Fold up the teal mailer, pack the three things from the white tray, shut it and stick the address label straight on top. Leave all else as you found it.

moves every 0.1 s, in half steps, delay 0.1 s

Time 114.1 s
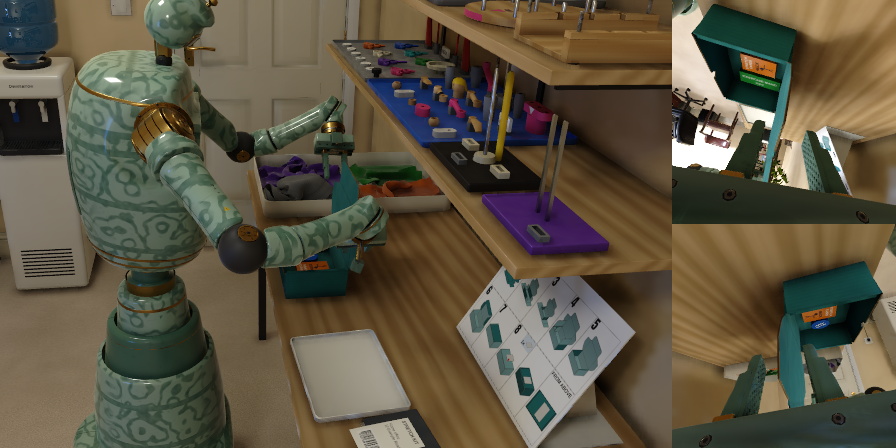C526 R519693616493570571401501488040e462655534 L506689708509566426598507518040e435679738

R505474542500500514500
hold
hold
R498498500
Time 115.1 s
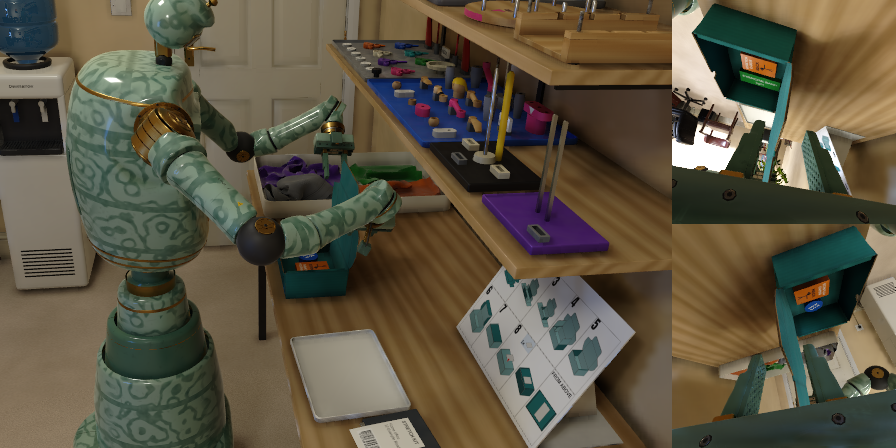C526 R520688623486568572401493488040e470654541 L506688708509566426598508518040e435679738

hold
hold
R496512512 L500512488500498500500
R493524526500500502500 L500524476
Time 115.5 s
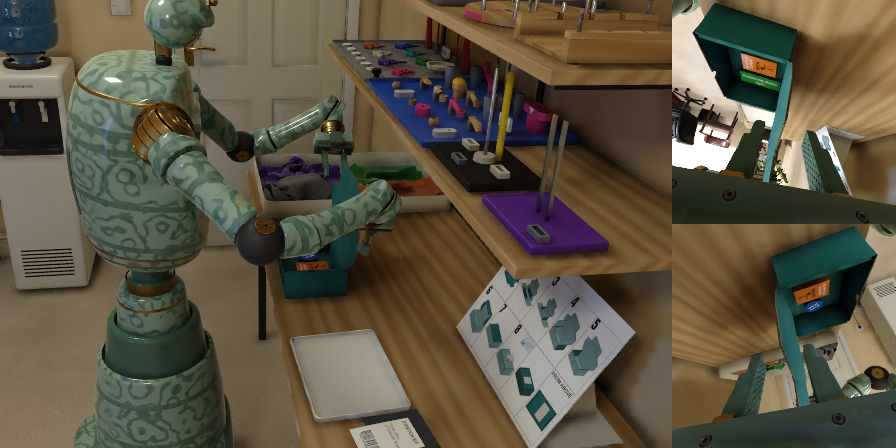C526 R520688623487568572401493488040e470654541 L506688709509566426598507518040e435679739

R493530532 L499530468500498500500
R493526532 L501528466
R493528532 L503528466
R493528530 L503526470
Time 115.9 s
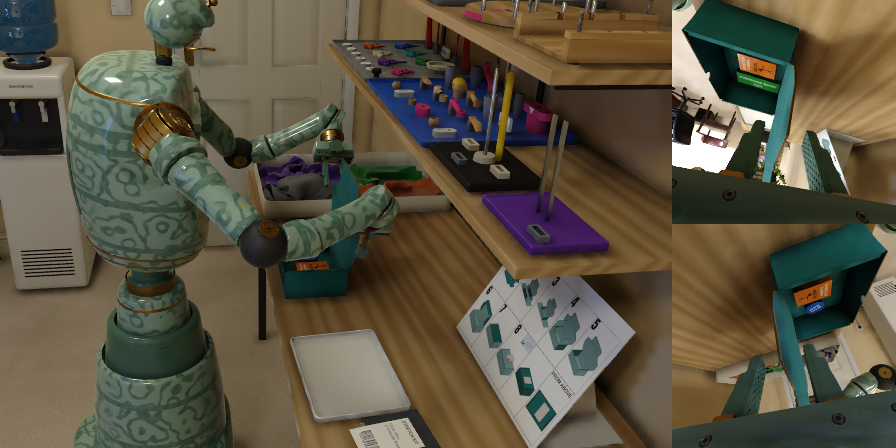C526 R519694630486568572401492488040e471658545 L507694702510566426598507520040e434683731

R494518520 L502516482e492500510
Le489486548
Le487476566
L498498500e489470568
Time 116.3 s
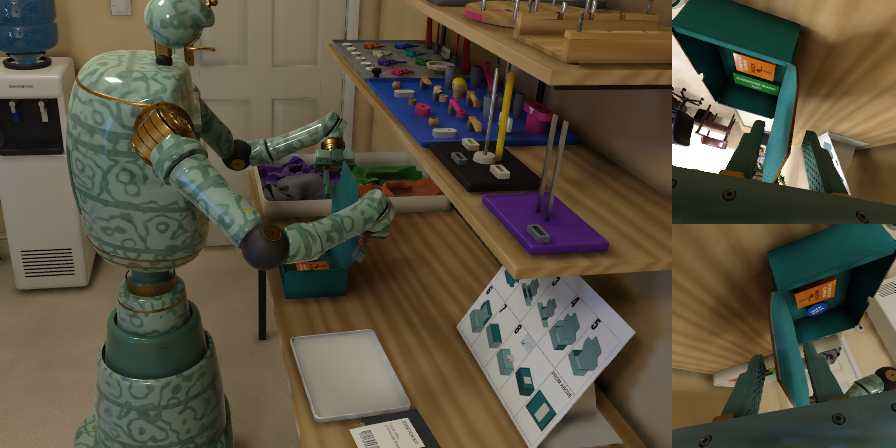C526 R518698634486568572401492488040e471660547 L507697698510567426598508519040e432681738

Le491464566
Le495460562
Le497456558
R500500500500500500469 L498498502500500500470e499454554
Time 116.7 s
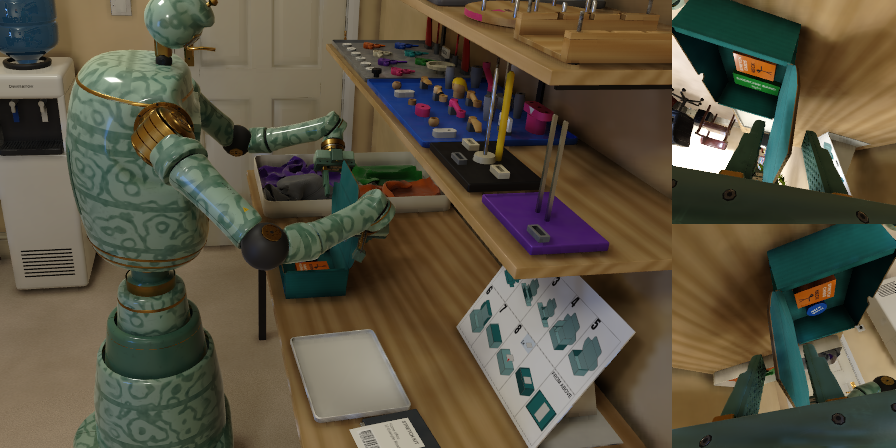C526 R518698633486568572401492488040e471660547 L507697698510567426598508520040e431673750

R498500500500506500500 L498498504502494500500e495464542
R496498500496512498500 L496498504504486502500e487484526
R494498498492520498500 L494498502506478502500
R492500498490530500500 L492502500510470504500
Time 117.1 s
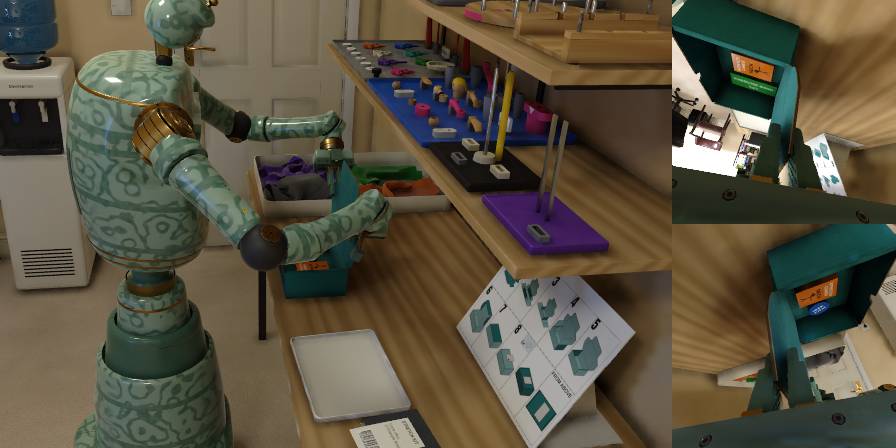C526 R518697634491570571400492494009e470659545 L507697699514568428596508526010e429669757

R492502498488534500500 L492502500512466504500
R492502498488534500500 L492500498510466504500
R490500498488534500500 L492500498510466506497
R490500500488534502500 L490500496510464506509
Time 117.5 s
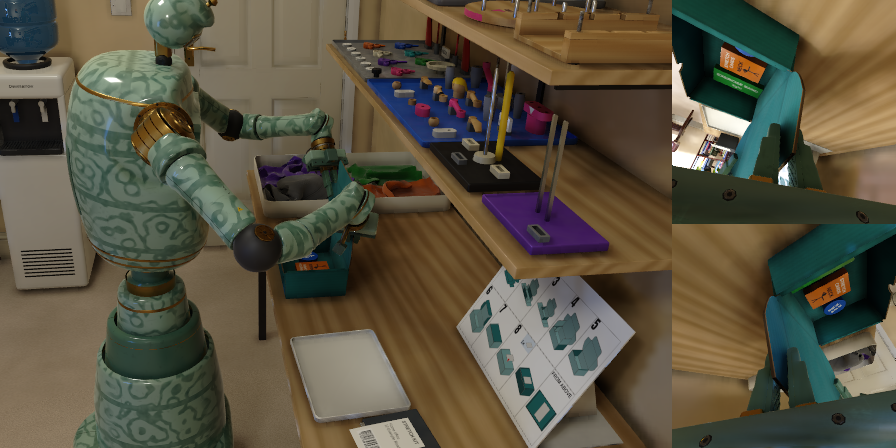C526 R517698633505575566402493516009e468658541 L505698699526574438588507546010e425669759

R490500500488534502500 L492500496512464506500
R490500500488534502500 L492502496510464506500
R490500500488536504500 L492500496510464508500
R492500504490536504500 L490500494510464508500
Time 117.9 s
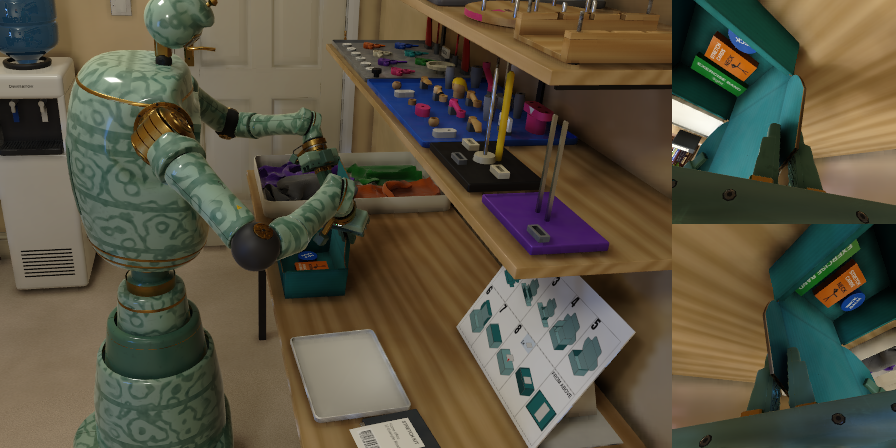C526 R514698633521581555410494543010e468657540 L503698698538580454571507570010e423668761

R492500504490536504500 L492500494508464508500
R490502504490536506500 L492502492508464510500
R490502504490536506500 L492500492508464510500
R492502506490536506500 L494500490508464510500
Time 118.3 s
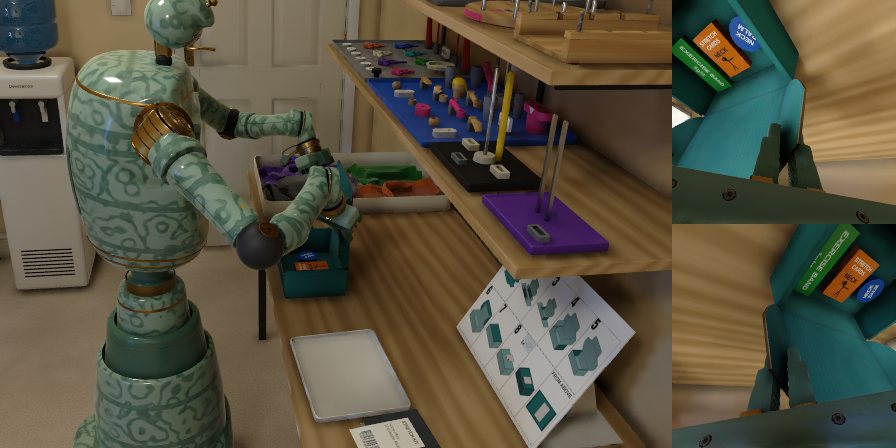C526 R513698634529585544422495563009e470657543 L502698697543585468553505585010e425668760

R492500506490534506500 L494500490506464510500
R490500506490534508500 L496500490506464510500
R490502506492536508500 L494502490506464510500
R490504508492536508500 L494502488504464510500
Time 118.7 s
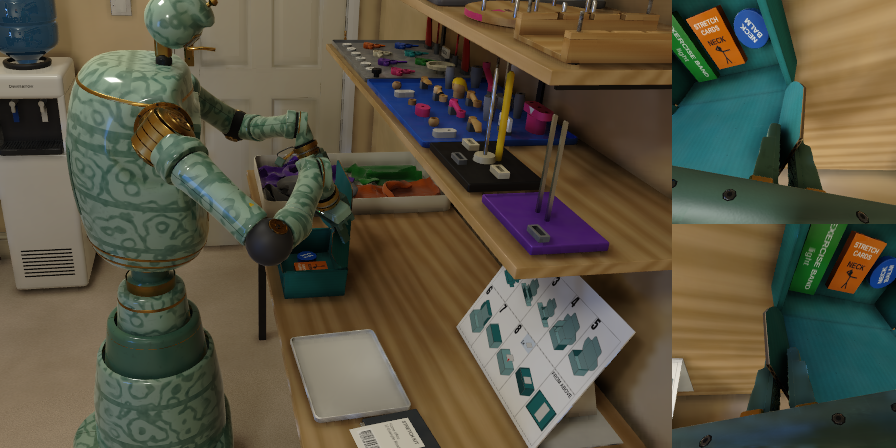C526 R511699635535589528443496582009e475658551 L501699695543589486525503597010e432668755

R490504510492536508500 L494502488504464512500
R492502510492534510500 L496502488504464512500
R492502510492536510500 L496502488502464512500e533500467
R492502510494536510500 L498502488502464510500e531498467
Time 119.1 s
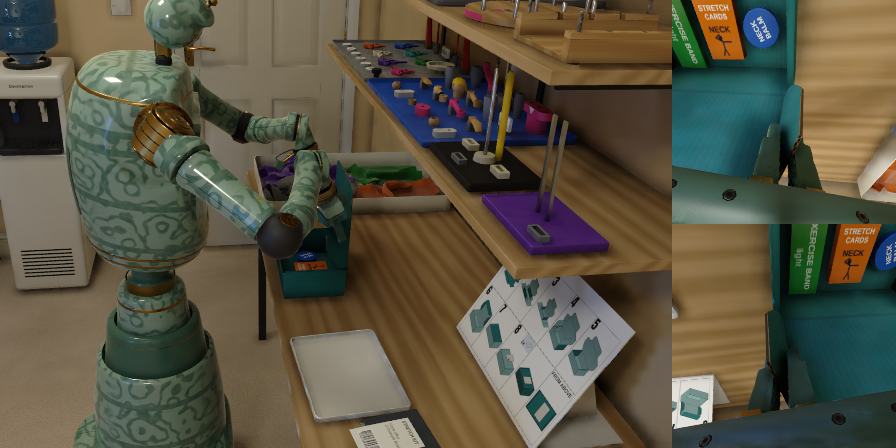C526 R510699636535593514467498594009e479658559 L500699693538592499499501600010e438668749

R492502512494536508500 L498502488502464510500e531492469
R494502512496536508500 L500502486502462510500
R494502510496526508500 L498500488500472508500
L500500494500488504500
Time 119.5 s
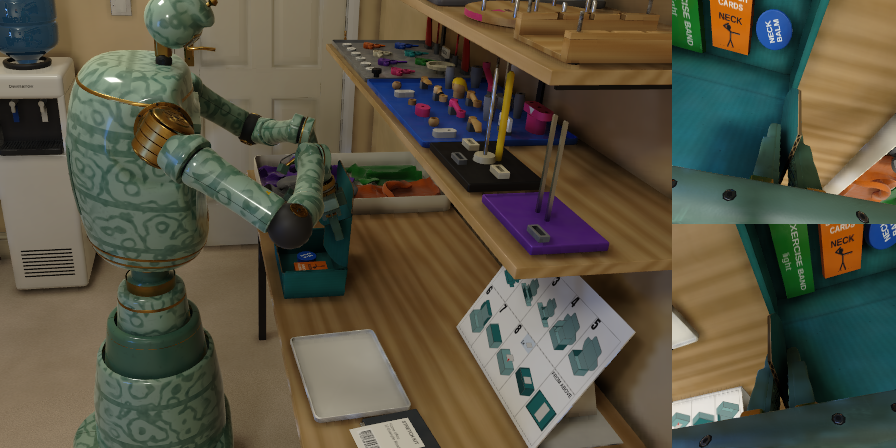C526 R509700639532595503492500600009e483656566 L500699691531595509473500596010e444666744

hold
R498498500500500500491 L498498498500500502491
L498498498
L498498498500500500500
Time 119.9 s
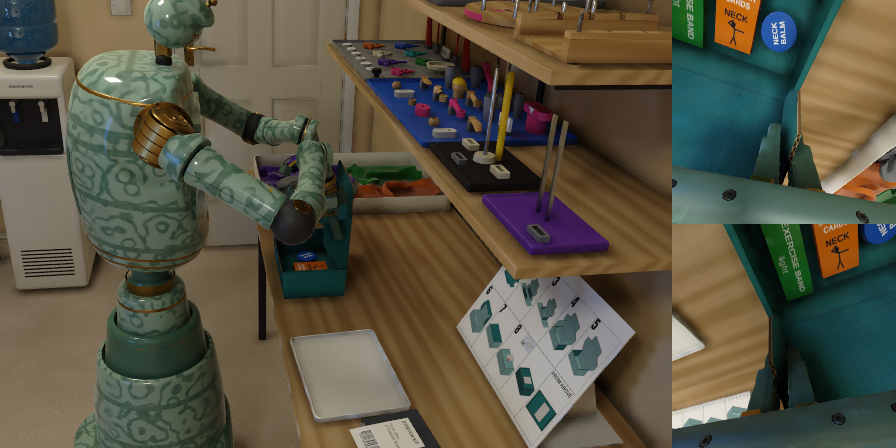C526 R509700639531595501494501600003e483656567 L500700691530595510470499595003e445666743

R492504500502500492500 L492502496502500490500
R482508498504500478500 L484506494504500478500
R472512497505500470500 L476510492505502470500
R472514497505498468500 L474512493507502468500
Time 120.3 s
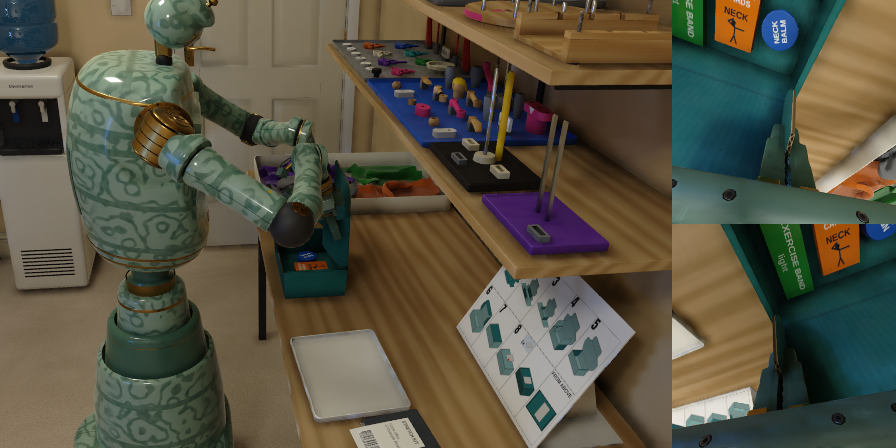C526 R508700639539592502495499600002e482658565 L498700691537592511469501595002e442668744

R472518497505498468500 L476516492507500468500
R474520497505500468500 L478518494507500468500
R476522496505500468500 L478520494507502468500
R478524498505500470500 L480522494507502470500
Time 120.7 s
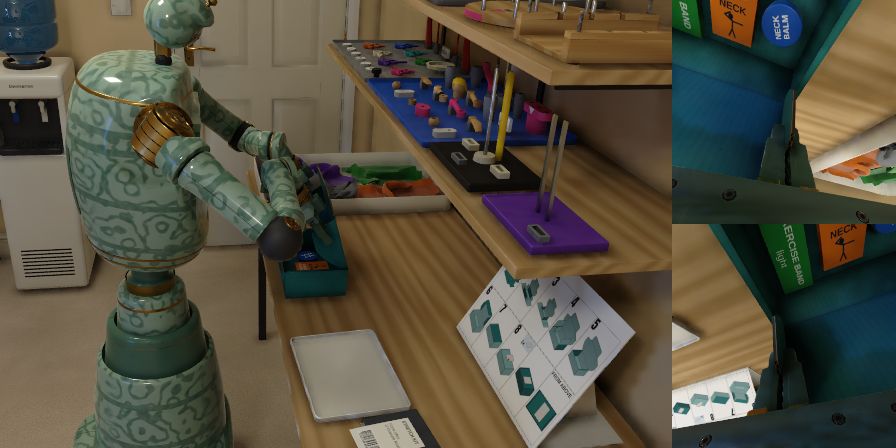C526 R502703638560579506495496600002e477664562 L493703690559579516469504595002e434674746

R478524498503500470500 L480524494507500470500
R480526498503500470500 L482524496507500470500
R482526498503498470500e482522500 L482526496507500472500
R484528498503498470500e484520504 L482528496507500472500
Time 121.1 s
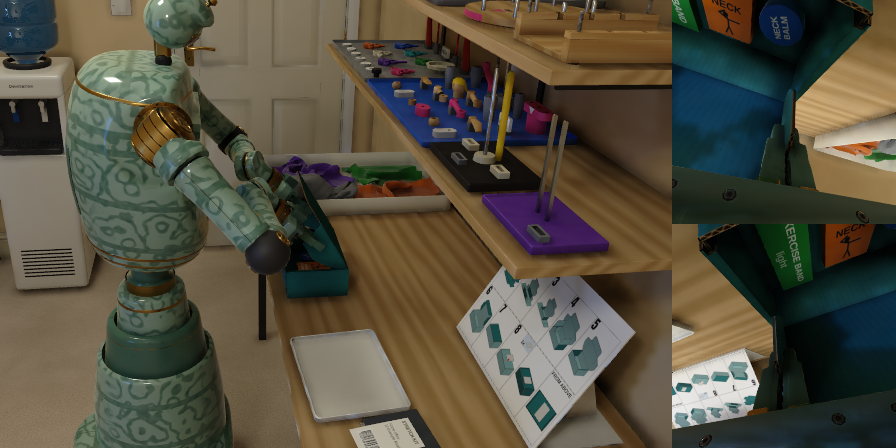C526 R498707637581558510493493600002e470672561 L489707689579558519472508596002e426678748

R484530498505500472500e482522508 L484530496507500472500
R486530500505500472500 L486532496507500472500
R486532500505500472500 L488532496507500472500
R486532500503500472500e468532509 L488532496507498474500
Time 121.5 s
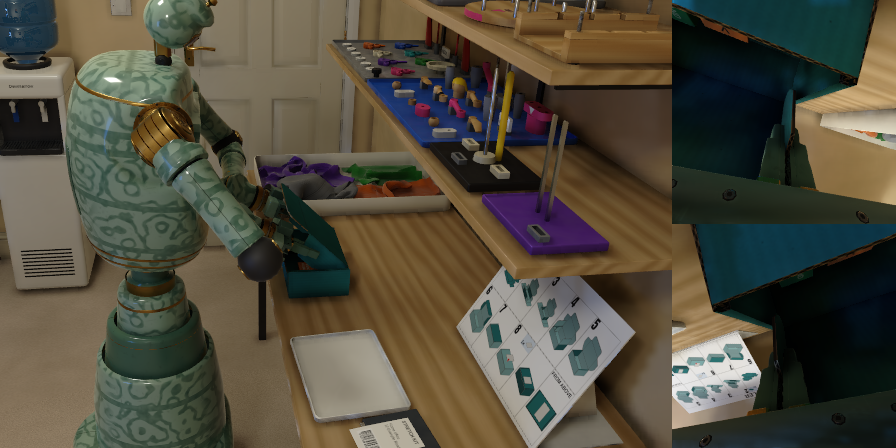C526 R495712636593536512491490599002e466677563 L486712688591535521474510596002e423681747

R488526500502498480500e470526505 L490526496506498482500
L494514496502500496500
hold
L498506498500500506500
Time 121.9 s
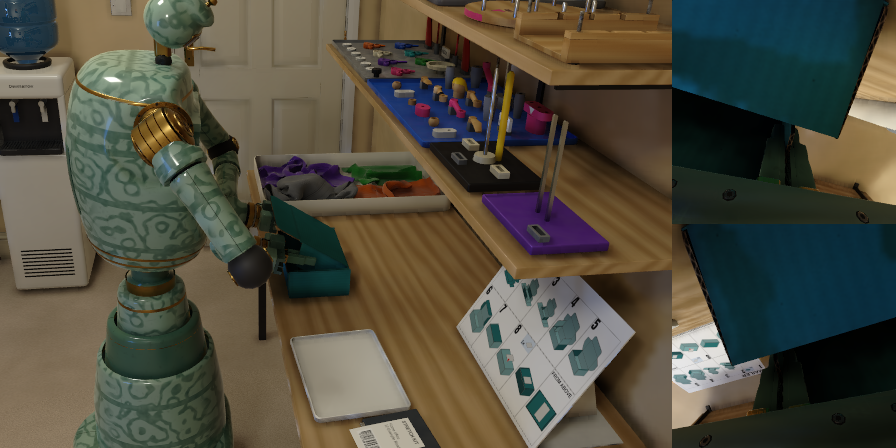C526 R494715636597522513489490599002e462681563 L485715688595522522475511596002e421683745

R494506500498500506518
hold
hold
R500500500500500502500
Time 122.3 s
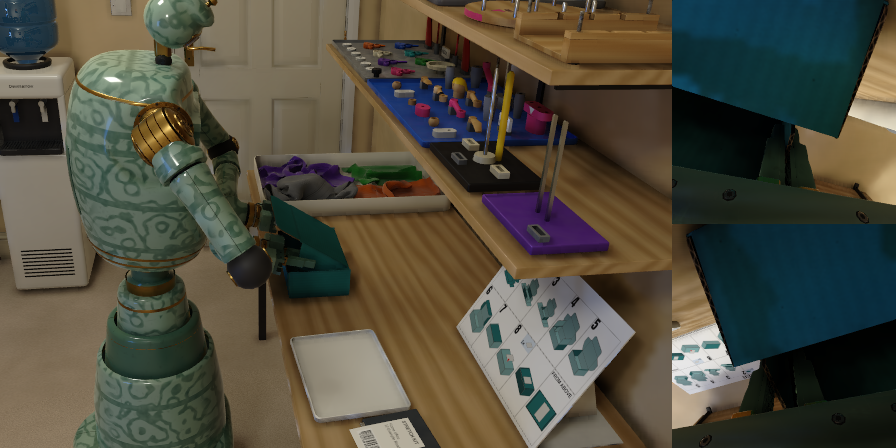C526 R494716636596524513489490599020e462681563 L485715688595522522476511596002e421683745

R500500500 L498508498
R472492497e478514490
R428480491e448530483
R418476480510494514500
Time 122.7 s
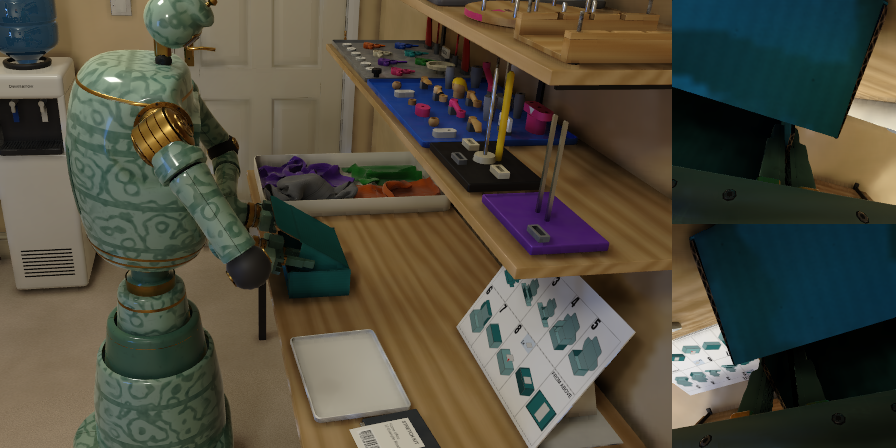C526 R492716636596524513489490599020e460682563 L485715688595522522476511596002e421683745

R443480465527484533500e486468420
R479484458539476549500e518418388
R503486456547472557500e532374377
R507484460549472559493e528344381
